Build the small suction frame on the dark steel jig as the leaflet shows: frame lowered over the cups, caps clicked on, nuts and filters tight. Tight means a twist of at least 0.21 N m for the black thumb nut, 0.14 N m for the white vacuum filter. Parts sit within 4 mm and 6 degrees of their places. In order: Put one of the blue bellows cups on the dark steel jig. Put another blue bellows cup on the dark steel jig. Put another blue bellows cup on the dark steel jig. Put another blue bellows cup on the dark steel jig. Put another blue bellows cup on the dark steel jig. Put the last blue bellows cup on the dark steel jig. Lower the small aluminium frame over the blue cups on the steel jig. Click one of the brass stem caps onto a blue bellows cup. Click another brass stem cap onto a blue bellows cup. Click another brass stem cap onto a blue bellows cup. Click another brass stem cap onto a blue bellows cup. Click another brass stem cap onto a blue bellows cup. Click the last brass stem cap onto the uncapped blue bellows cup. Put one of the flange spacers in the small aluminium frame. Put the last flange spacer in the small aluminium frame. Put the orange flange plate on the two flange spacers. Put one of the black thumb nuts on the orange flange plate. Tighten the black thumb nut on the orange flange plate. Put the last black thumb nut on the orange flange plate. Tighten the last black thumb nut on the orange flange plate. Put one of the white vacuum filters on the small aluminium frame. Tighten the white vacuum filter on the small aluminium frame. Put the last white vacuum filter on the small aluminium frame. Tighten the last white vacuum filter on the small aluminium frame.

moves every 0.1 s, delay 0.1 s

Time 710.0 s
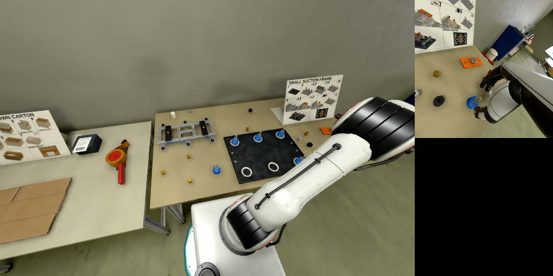C551 R687661369500600500584500554060t521526677i534607678m509607678r486557594l470556584e582551299

R499527499t500505500i500495500m500494500
R498517499t500505500i500495500
R499506499t500504500i500495500m500494500
Rt500504500i500495500m500494500
Rt500504500i500495500m500494500
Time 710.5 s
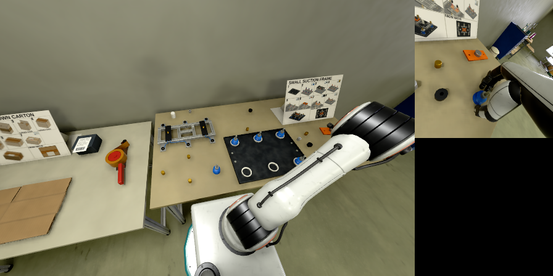C551 R687673368500600500584500554047t521531677i534600678m509599678r486557594l470556584e586555301

R499499500t500504500i500495500m500494500
Rt500504500i500495500m500494500
Rt500504500i500495500m500494500
Rt500505500i500495500m500494500
Rt499500500i500495500m500499499
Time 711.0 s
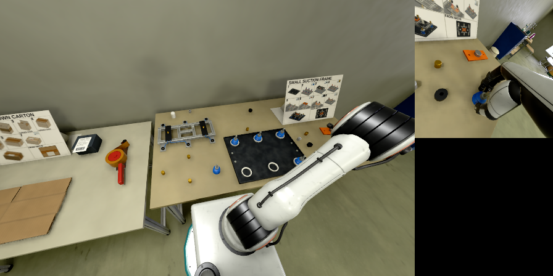C551 R687673368500600500584500554033t522537677i534592678m509591679r486557594l470556584e586555301

R499497499i500495500
R498488499500502500500t501510498i499497499m500494498r500501499l500500499
R496476500500504500500t502520495i499494498m499490497r500500496l500500496
R488464501500508500500t503521495l501500496
R479459501500512500500t502522494i499491497m499489496r500500496l501501496
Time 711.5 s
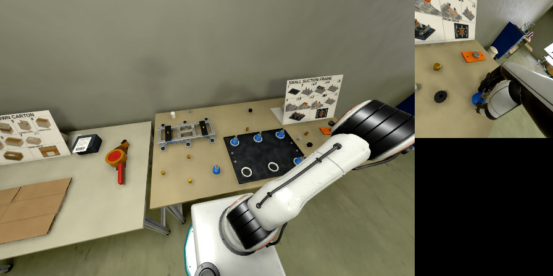C551 R686667368500600500587500550030t521538676i534590678m509589678r486557591l470556582e581551300

R466463501499514500500t502523494i498490497m500488495r500500496l501501496
R456474501499514500500t502524494i498489497m500487495r500500496
R448485501499513501500r500501496l500501497
R444494501499512501500r499501496l500501497
R444499498498511501500
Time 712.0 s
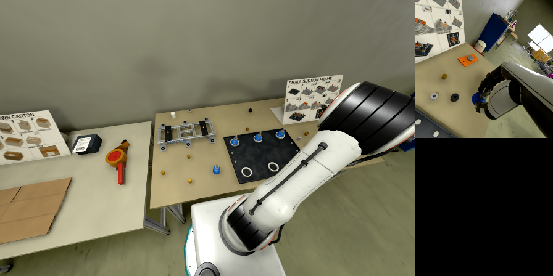C551 R668652369501600501596499529029t522539677i534590678m509589678r486557586l470557577e566541296

R444501494498511501500i498489496r499501496l500501497
R444501490499511501500
R444501487499511502500
R446501484499512502500r500502498l500501499
R448501482499512502500
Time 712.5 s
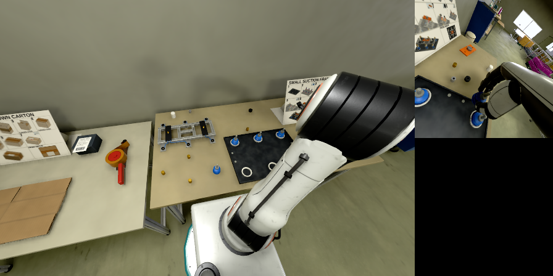C551 R638652365501600501600499507029t522539677i534590678m509589678r486558581l469559573e549534289

R448501478499512502500
R447501475499512502500r500502499
R449503474499512502500
R452507474498512502500
R458518476498514503500
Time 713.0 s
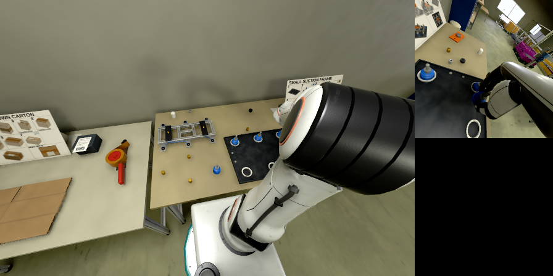C551 R607653352502600501598498482029t522539677i534590678m509589678r486561579l469560572e536531274

R465529480499515503500
R477532487499512502500
R489527494499507502500
R496516497499504502500
R499505498
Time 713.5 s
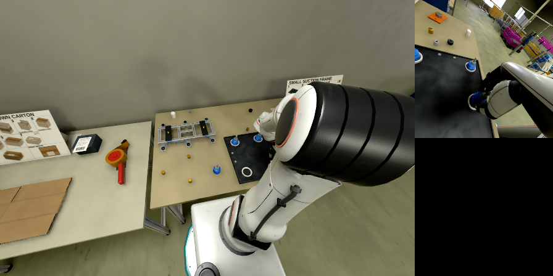C551 R594665345501600501593499463029t522539677i534590678m509589678r486561579l469560572e537531280

hold
Rt501517496i499493498m500490496
R500500500499500501500t501516496
R500504501497500501500
R501508502495500501500
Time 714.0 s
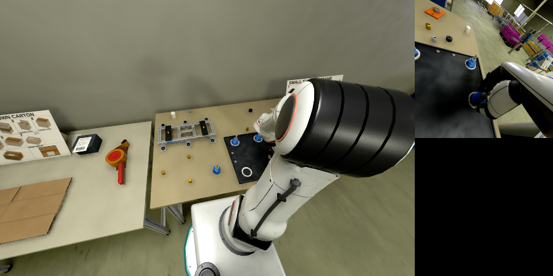C551 R594667344500600500592500461029t522539677i534590678m509589678r486561579l469560572e538531282

R501512502
R500514501
R499509499t501518495
R499505499t502521494i499491497
Rt502523494i498490497m499488496
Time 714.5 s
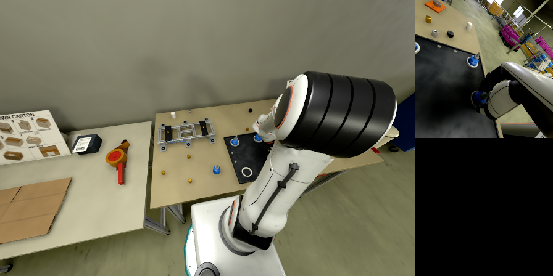C551 R594671345499600495592499461029t521539677i534590678m509589678r486561579l469560572e540533288

Rt502524493
R499504499t502518496i499492498m499491497
R499503499t501506499i500497499m500497499
R499501499t500499500i501500500m501500500
Rt500499500i500501500m501501500
Rt500498500i500502500m500502500
Rt500498500i500502500m500502500
R499499499t500494500i500507500m500507500r500499502l500499502
R499488500t500490500i499513500m500516500l500500504
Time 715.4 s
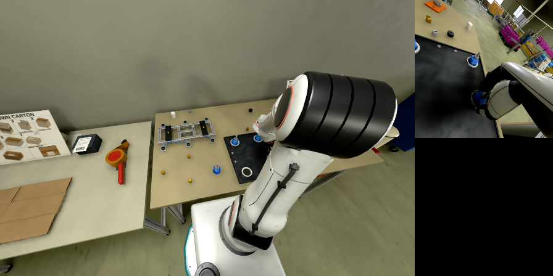C551 R594672345499600495592499461035t521536676i534593678m509592678r486561579l469560572e540533288

R499474500t500493500i499511500m500513500r500497508l500498505
R499461499t500497500m500506500r500498506l501497508
R496457498r500496506
R480466498t500498500i500503500m500502500r500497505l501500504
R462481499500500500500m500502500r500498504l501500502
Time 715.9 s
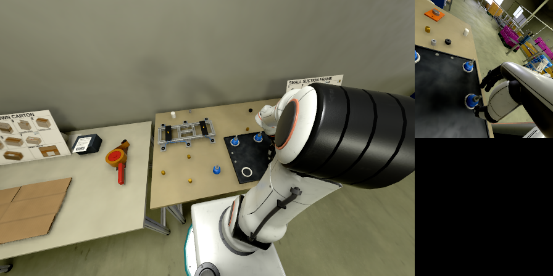C551 R593657345499600496592499462056t521528676i533605678m509605678r486557587l469556581e536531276

R452493499r500500503l501500502
R450499498500500500500r500501502
R450501497500500501500r500501502l500499502
R450500498501500502500r500501502
R450500497
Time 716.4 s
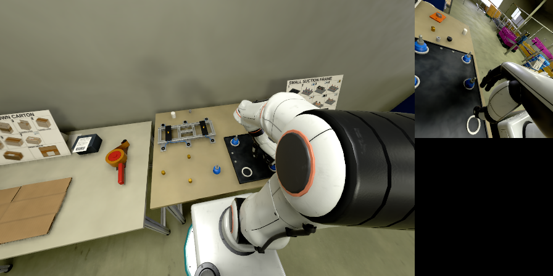C551 R567651343502600497592497461060t521526676i533607678m509607678r486556593l470556585e534531267

R448502496
R448502496500499502500
R448502497
R449501497501500502500
R450501498
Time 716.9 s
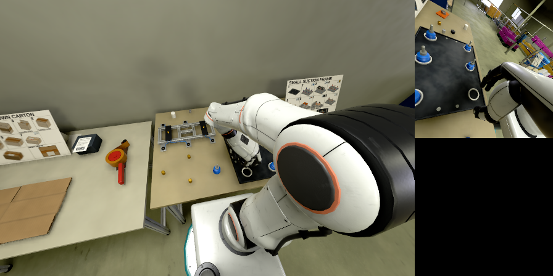C551 R541652342502600498593497462060t521526676i533607678m509607678r486557594l469555585e534531270

R450502496500500503500
R451505495500500503500
R462509495
R475511497
R489507499
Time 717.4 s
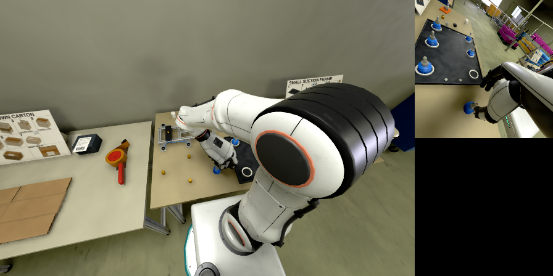C551 R515655339502600500592498462060t521526676i533607678m509607678r486557594l469555585e528531279

R497502499
hold
R501500500
R501502501
R503512502
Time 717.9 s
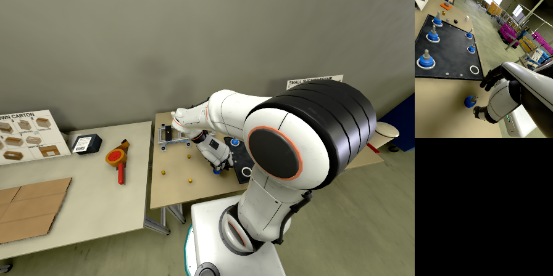C551 R513656339500600499592500462060t521526676i533607678m509607678r486557594l469555585e528531279

R504523503
R502531503
R501533502t500503500i500498500m500497500
R501526499t500505500i500496500m500495500
R501516498m500495500
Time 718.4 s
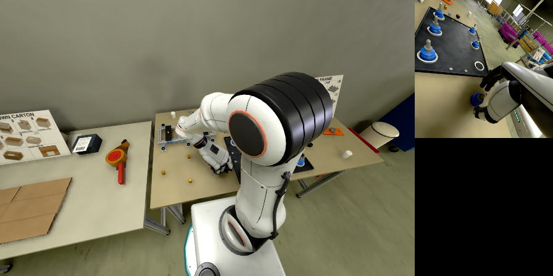C551 R514671340500600499592499462057t521527676i533606678m509605678r486557594l469555585e521534289

R500507498t500504500i500496500m500495500
Rt500504500i500496500m500495500
Rm500495500
Rt500504500i500496500m500495500
Rt500504500i500496500m500495500
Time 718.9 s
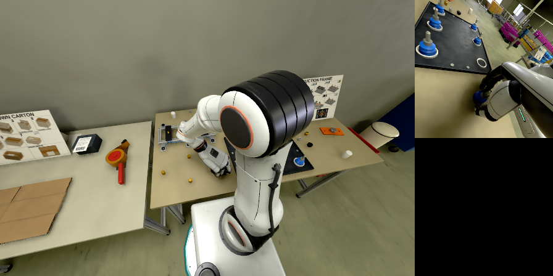C551 R513674340500600499592500462044t521533677i533600678m509597678r486557594l469555585e521534290

Rt500504500m500495500
Rt500504500i500496500m500494500
Rt500504500m500494500
Rt500499500i500496500m500500499
Rt500499500i500496500
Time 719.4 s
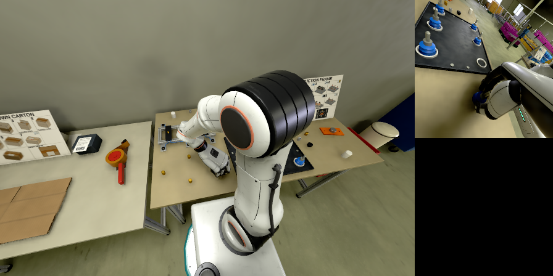C551 R514673340500600499592500462034t522537677i533594678m509591679r486557594l469555585e521534290

R501500500
R502500500i500496500
Rt500506499i500499500m500498500l501500499
Rt501514497i499496499m499495499r500501496l501501496
Rt501513498i499497499r500500496
